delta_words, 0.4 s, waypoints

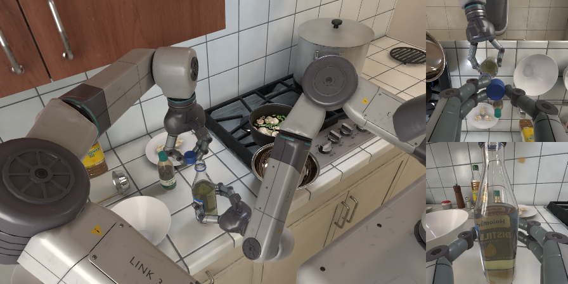R -53 709 575, -70 13 70, 71 0 71, 57, tips 0 -37 145, 12 38 147, -12 38 147. L -82 532 563, 1 100 0, -86 1 -51, 21, tips 0 19 144, 12 -18 146, -12 -20 146. Camera 1724, -3 66 75, 100 5 0

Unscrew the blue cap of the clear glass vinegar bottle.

R right 10 up 60 away 30 tipnear 2 cw 7 tipleft 3 close 15t500532490i500472494m500472494 L left 30 down 20 near 30 cw 17 close 14t500473486i500521491m500525489
